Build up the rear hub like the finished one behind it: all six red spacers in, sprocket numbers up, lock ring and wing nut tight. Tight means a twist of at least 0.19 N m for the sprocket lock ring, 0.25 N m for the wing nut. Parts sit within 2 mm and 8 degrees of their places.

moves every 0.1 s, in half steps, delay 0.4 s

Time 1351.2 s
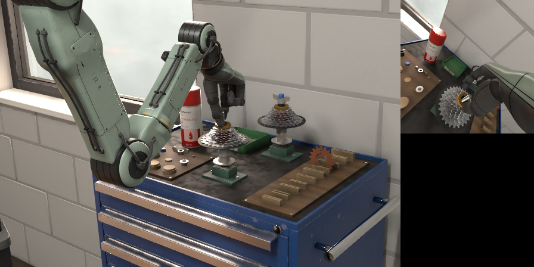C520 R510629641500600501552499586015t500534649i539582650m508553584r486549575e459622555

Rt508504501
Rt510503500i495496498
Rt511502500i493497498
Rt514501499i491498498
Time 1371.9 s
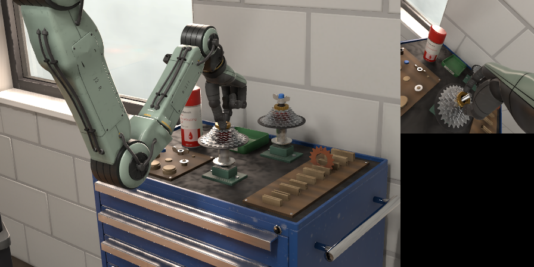C520 R512630641500600502551499586015t510532648i524579650m508554583r486550574e459622555

Rt504493501
R498502500500500500500
hold
hold
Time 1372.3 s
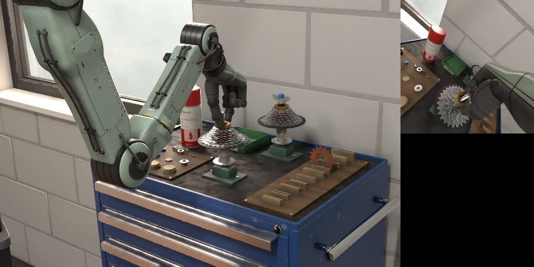C520 R511629641500600501551499586018t515530648i521581649m509554583r486550574e459622555

Rt500501500m500500502r500500501
Ri500501500m499499506r500498505
hold
Rt501502500i500499500
R502502500t501505500i500497500r500500501
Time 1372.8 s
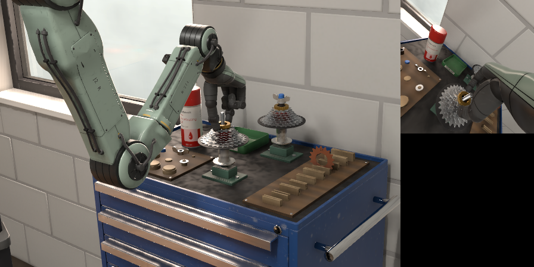C520 R511630641500600501551499586028t519523649i520586650m508554583r486550574e459622555

Rt500505500m500500501
R502502500t500501500i500497500
Rt500499500i500497500
Ri500497500
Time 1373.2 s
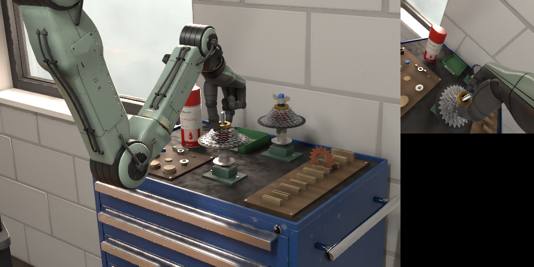C520 R511630641500600501551499586026t519525649i520587650m508553589r486548579e459622555

Ri500496500
Rt500501500i499500500
Rt500508499i500494499m500500499r500500499
Rt501515497i502488497m500500496r500500496
Rt501519496i502484496
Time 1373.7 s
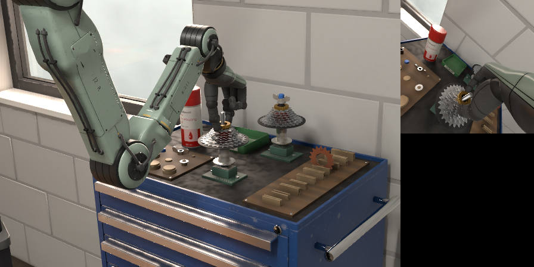C520 R511630641500600501551499586023t520526649i520583650m508552589r486548579e459622555

Rt501517496m500500496r500500496
Rt501518496i502484496m500500496r500500497
Rm500500496r500501497
Rm500500496r500501497
hold
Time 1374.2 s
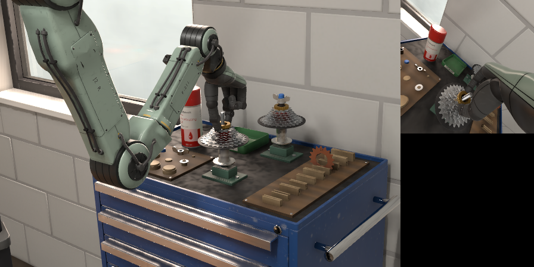C520 R511630641500600501551499586020t520528648i520581649m508552586r486548576e459622555

R500502500500504500500m500500496r500501497
R500502500500508500500
R500502500500510500500
R500502500500510500500m500501498r500501498
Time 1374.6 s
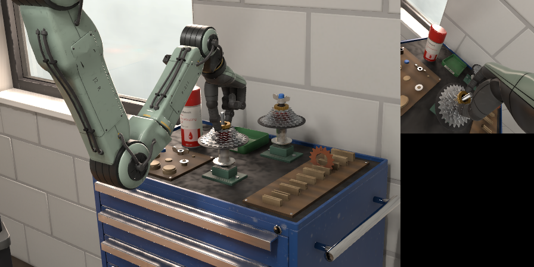C520 R511630641500600501551499586019t520528648i520581649m508553581r486549572e459622555

R500502500500508500500
R500502500500508500500
R500502500500510500500
R500502500500510500500t505518496r500501500
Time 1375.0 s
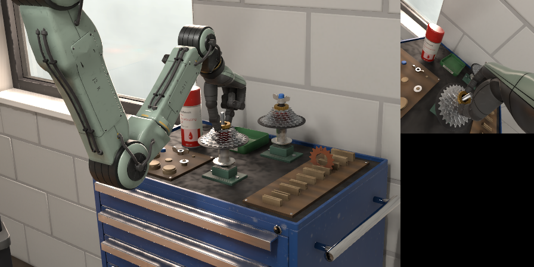C520 R511630641500600501556499583019t518528648i520581649m508553577r486550569e458622555

R502502500500510500500
R502500500498510500500
Rt508518496
R502502500500504500500
